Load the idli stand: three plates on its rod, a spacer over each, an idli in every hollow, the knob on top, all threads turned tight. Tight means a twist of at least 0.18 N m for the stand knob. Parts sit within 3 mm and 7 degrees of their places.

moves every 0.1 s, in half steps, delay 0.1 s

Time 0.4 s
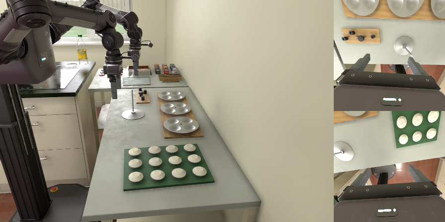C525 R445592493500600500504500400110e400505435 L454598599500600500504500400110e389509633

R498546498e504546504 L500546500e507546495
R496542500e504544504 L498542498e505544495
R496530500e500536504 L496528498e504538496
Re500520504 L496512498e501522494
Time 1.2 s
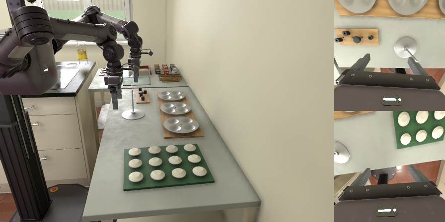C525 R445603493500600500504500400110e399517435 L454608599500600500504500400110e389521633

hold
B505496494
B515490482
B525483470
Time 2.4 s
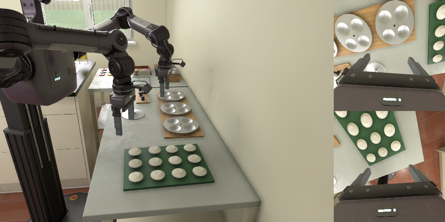C525 R461603439500600500478500402110e403517397 L497608540500600500478500402110e441521592

hold
hold
hold
hold
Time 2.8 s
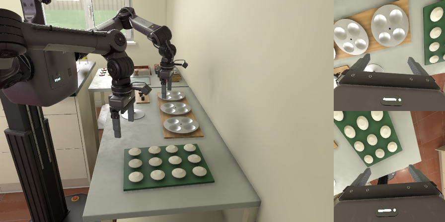C525 R461603437500600500477500403110e402517393 L499608538500600500477500403110e445521587

hold
hold
hold
hold
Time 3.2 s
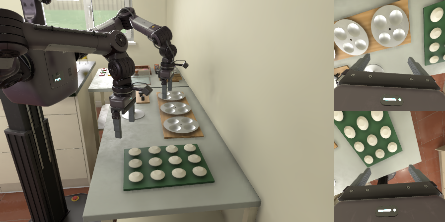C525 R462603436499600500477500403110e403518394 L499609537500600500477500403110e446521586

hold
hold
L498500502500502500500
L499502506500506500500
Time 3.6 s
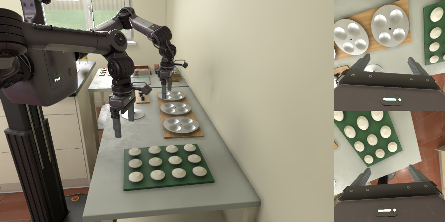C525 R461603437500600500477500403110e402517394 L499608537500600500476500403110e445521587

L498506518500516500500
L496508531500524500496
L495510541500530500500
L497510545500534500494
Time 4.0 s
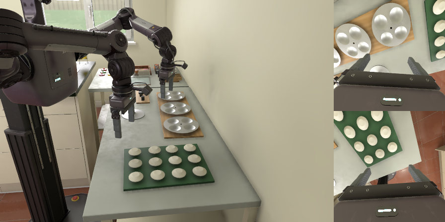C525 R461603436500600500477500403110e402517394 L499610542500600500463500407110e444522589

L497512547500536500500
L497512547500536500500
L497512545500536498500
L497512545500536498495
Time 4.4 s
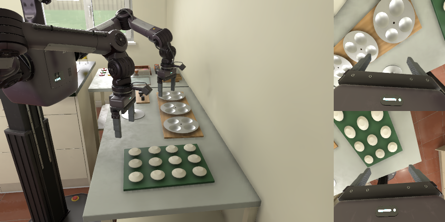C525 R461603437500600500477500403110e402517394 L499613552500600500439499420104e441523595

L495512547502536500500
L497512547502536500500
L497512545500536500500e494516517
L497512545500536500496e492518519
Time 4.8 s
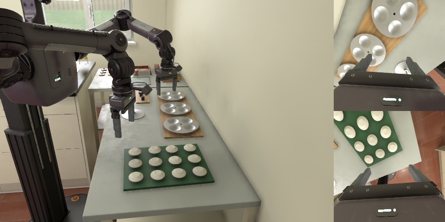C525 R461603437500600500477500403110e402517394 L499616563500600500420500440099e438524600

L497512545500536500500e492516517
L497510547500536500500e492518517
L497512547500536500500e494524517
L497512545502536500496e494524517
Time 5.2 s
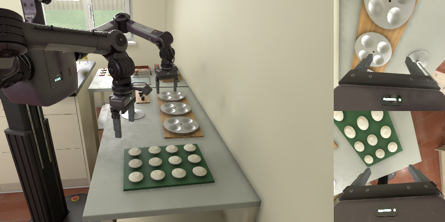C525 R461603437500600500477500403110e402518394 L499619573499600499407499464095e435529605

L497512545502536500500
L497512543500536500500
L497510545500536498500
L495510545500536498496e491518513
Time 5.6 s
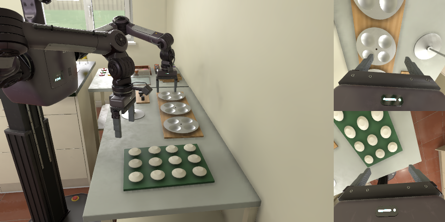C525 R462603437500600500477500403110e403517394 L499622583499600500400499491091e433533609

L495510545500536500500e493518511
L497512545500536500497e495518509
L497512545502536500500e497516506
L497512545502536500500e497518506
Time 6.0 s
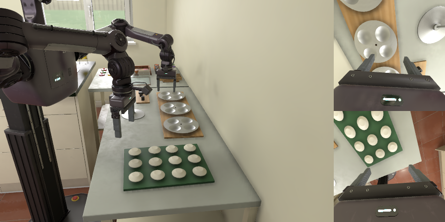C525 R461603437500600500477500403110e402517394 L499625593500600500402500518084e430537612

L497510545500538500500
L495512545500536500496
L497510543500536498500
L497510545500536498500e498514504
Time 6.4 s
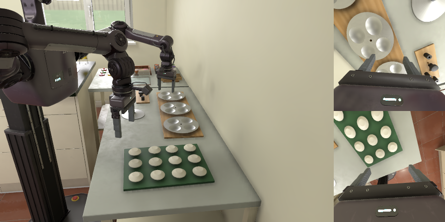C525 R461603437500600500477500403110e402518394 L499628603500600500411500545080e428540614

L497510545500536500500
L495512545502536500496
L497512545502536500500
L497512545500536500500e508512497
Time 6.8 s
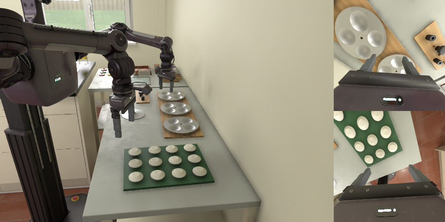C525 R461603437500600500477500403110e402518394 L498631614500600500426500568076e427542616

L497512545500536500500e504516500
L495512545500536500495e506512497
L497510545500538500500e507506495
L497510543500538498500e513510492
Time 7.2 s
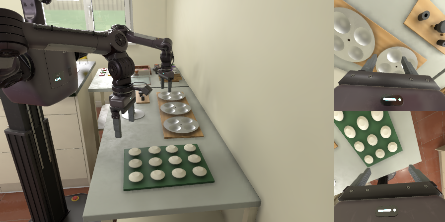C525 R461603437500600500477500403110e402518394 L498634624499600500448500585071e427545616

L497510543502536498500
L497510545502536500496
L497514545500536500500
L497518543500534500500e524520485
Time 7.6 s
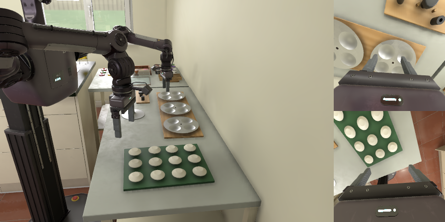C525 R461603437500600500477500403110e402518394 L498637634500600500473500596067e429546615

L496526531500526500500
L494530519500516500500
L497522506
L496510500502502500500
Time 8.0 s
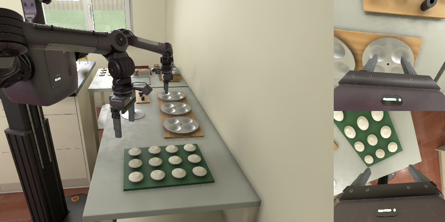C525 R462603437500600500477500403110e402517394 L498644640499600500490500599067e432550613

L498502498
hold
Le505510495
hold
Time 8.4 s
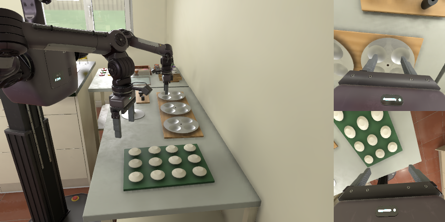C525 R461603437500600500477500403110e402517394 L498645640499600500490500600067e433551612

hold
hold
hold
L496496496
L493494495
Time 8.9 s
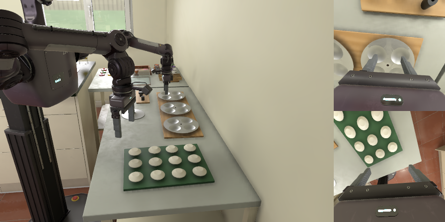C525 R461603437500600500477500403110e402518394 L498645640499600500490500600067e433552612

hold
hold
hold
L496504496
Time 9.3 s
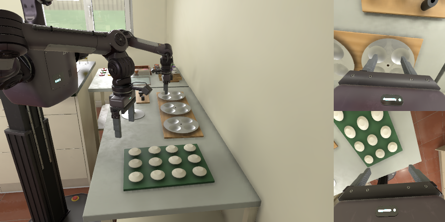C525 R461603437500600500477500403110e402518394 L498644640500600500490500600067e432551613

L496510498
L498520498
L498526498
L492522499
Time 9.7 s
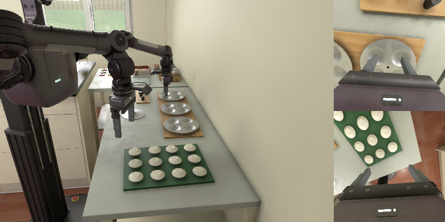C525 R461603437500600500477500403110e402518394 L498648640499600500490500600067e433553612

L488514497500500498500
L483506496
L479498496
L473496497
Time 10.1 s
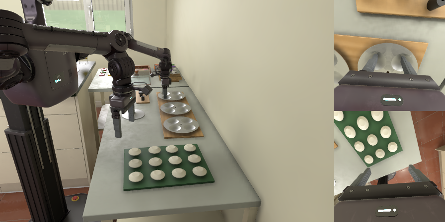C525 R461603437500600500477500403110e402518394 L496651640500600500490500600067e431554614

L467498496
L465498494
L465498496
L473498497
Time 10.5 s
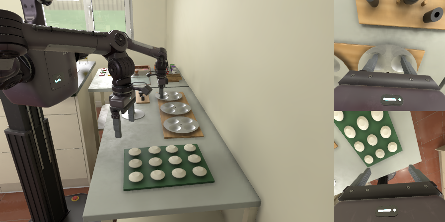C525 R461603437500600500477500403110e402518394 L490651639500600500490500600067e424553619

L479498496
L490494497
L498488498
L502476500
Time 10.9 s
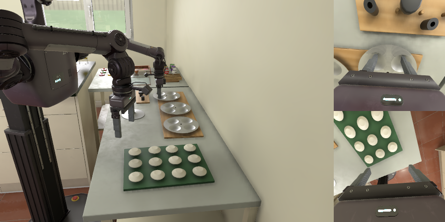C525 R461603437500600500477500403110e402518394 L487650639500600500490500600067e419554621

L504466498
L502472498
L500482498
hold
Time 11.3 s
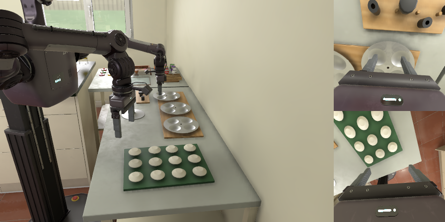C525 R461603437500600500477500403110e402518394 L488645639500600500490500600067e419553621

L498496498
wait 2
L498494498
L498490498
L496482498
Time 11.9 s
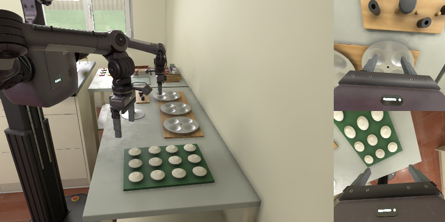C525 R461603437500600500477500403110e402518394 L488645639500600500490500600067e419553621

L496474498
L498470498
L498470498
L498478498
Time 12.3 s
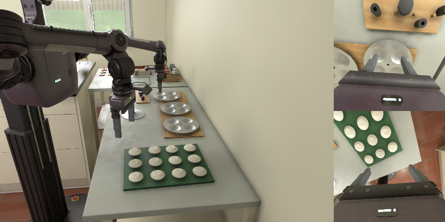C525 R461603437500600500477500403110e402518394 L488640639500600500490500600067e418552621

L496488498
hold
L498496498
hold
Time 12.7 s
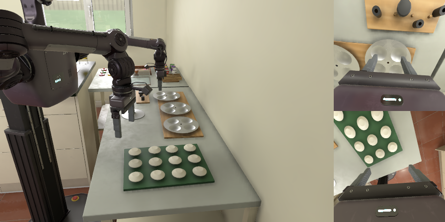C525 R461603437500600500477500403110e402518394 L488637639500600500490500600067e418552622

hold
B500499499
B503493496
B509482491
B515469485
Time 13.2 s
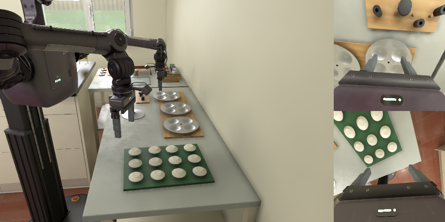C525 R461603436500600500476500403110e402518392 L489637638500600500491500600067e419552620

B520458479
B523450474
B525446472
B525445472
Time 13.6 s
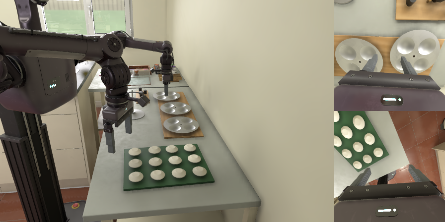C525 R461603410499600500470500405110e398519371 L500637610500600500497500600067e429552598

B524448473
B521454476
B517463480
B512474486
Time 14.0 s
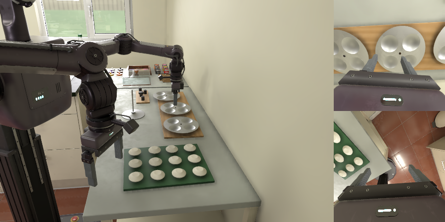C525 R457603377500600500463500407110e392518344 L513637573500600500505500600067e441552567

B507486492
hold
hold
hold
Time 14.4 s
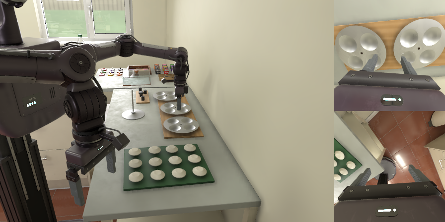C525 R455603365500600501460500408110e389518334 L517637560500600501508499600067e445552556

hold
hold
hold
hold
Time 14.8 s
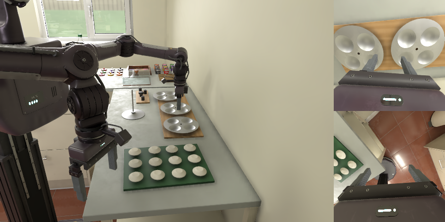C525 R456603367500600500460500408110e390518335 L517637562500600500508500600067e445552557

hold
hold
hold
L495496495
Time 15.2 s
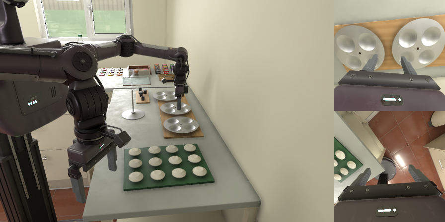C525 R455603367500600500460500408110e390518335 L517637562500600500508500600067e445552556

L492496485
L486498469500496500500
L480498452500492500500
L472498431500490500500
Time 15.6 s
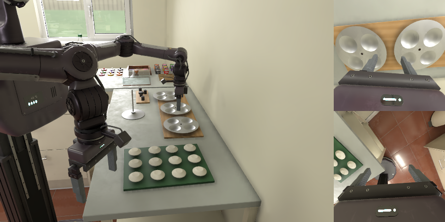C525 R456603367500600500460500408110e390518335 L516637558500600500507500600067e444552557

L466500413500488500500
L462502402500488500500
L462500396500486500500
L460500396500486500500
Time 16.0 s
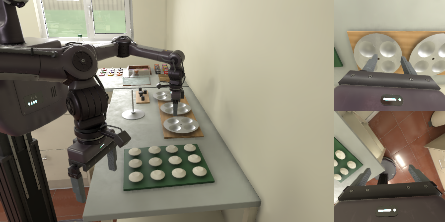C525 R455603367500600500460500408110e390518335 L509638541500600500498500600067e440553560

L460500398500486500500
L462500398498486500500
L462502396498486500500
L462500396498486500500e537484472
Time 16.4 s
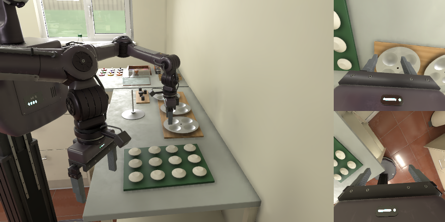C525 R455603367500600500460500408110e390518335 L501638518500600501488499599067e442553558

L460500398500486500500e544482465
L460500398500486500500e548482460
L460502396498486500500e553484450
L462500396498486500500
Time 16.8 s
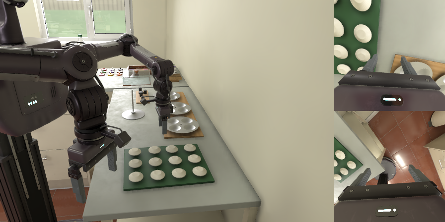C525 R455603367500600500460500408110e390518335 L493639495500600501477499597067e451550552

L462500396500486500500
L460500398500486500500
L460500398498486500500
L462500396498486500500e550482410
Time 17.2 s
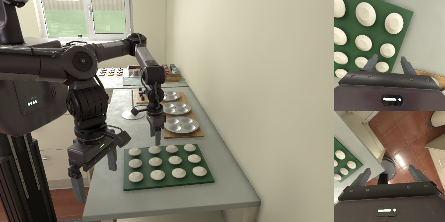C525 R455603367500600500460500408110e390518335 L485639473500600501467499594067e462547538

L462500396500486500500e547472400
L462500398500486500500e538484397
L462502400500486500500e531496402
L463502404500486500500
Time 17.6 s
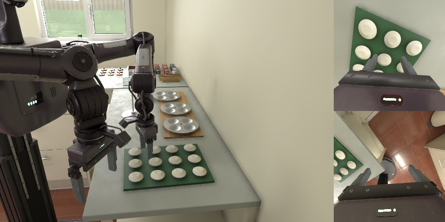C525 R455603367500600500460500408110e390518335 L477640450500600501457500591067e472543518

L465504409498486500500e515502406
L474518435498490500500e508496427
L486528465e502502451
L495524489e501508478
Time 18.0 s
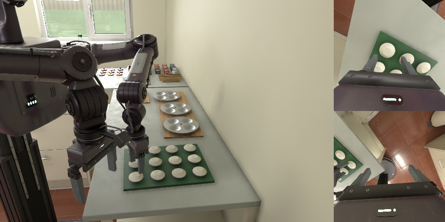C525 R455603366500600500460500408110e390518335 L470642431500600500449499586067e476543498

L498514500
hold
hold
hold
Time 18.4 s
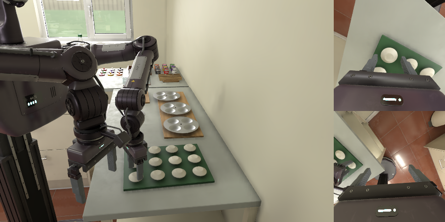C525 R455603367500600500460500408110e390518335 L469646429500600500449500586067e476544495

hold
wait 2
L500500504
hold
hold
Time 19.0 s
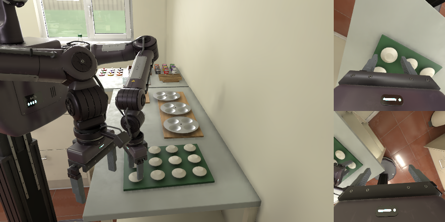C525 R455603366500600500460500408110e390518335 L470646429500600500449500586067e476544496

hold
L498504502
L498510500
L498518500
L498526500
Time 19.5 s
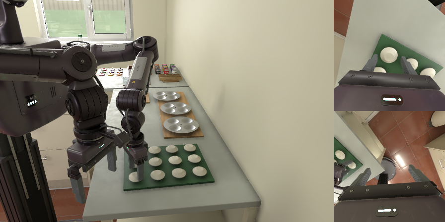C525 R455603366500600500460500408110e390518335 L470647429500600500449500586067e476545495

L498522500
L500512502
hold
L498500502
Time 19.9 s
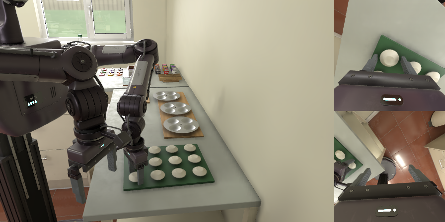C525 R455603366500600500460500408110e390518335 L470652429500600500449500586067e476548494

L498500500500498500482
hold
L498498502
hold
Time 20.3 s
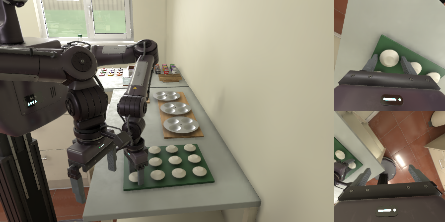C525 R455603366500600500460500408110e390518335 L470652429500600500448500586067e476548494

hold
hold
hold
L498496500
L498488500
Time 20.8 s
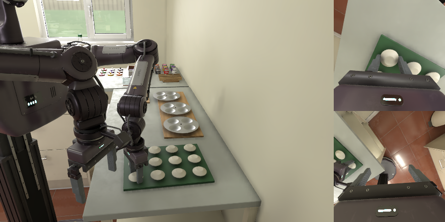C525 R455603366500600500460500408110e390518335 L470652429500600500448500586049e476548494

L498470502
L501456506
L507448525500494498500
L514448551500486500500
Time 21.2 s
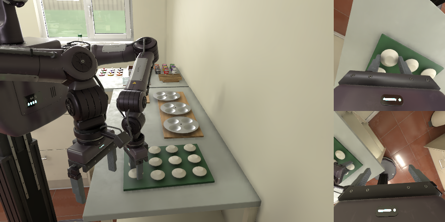C525 R455603366500600500460500408110e390518335 L470646430500600500448500586049e476545496

L523466576500480500500e487478580
L529488595500474500500
L532498603500472500500
L532498601500472500500
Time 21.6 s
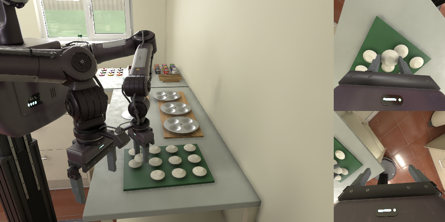C525 R455603366500600500460500408110e390519335 L475639445500600500436500577049e473541513

L530498599500472500500
L530496599502472500500e461506579
L530498599502472500500e458506571
L531498597500472500500
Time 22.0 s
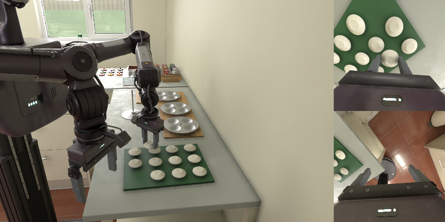C525 R455603367500600500460500408110e390518335 L482639467500600500421500562049e465543534

L532498599500474500500
L532496599502474500500
L529496597502472500500
L531496597500472500500
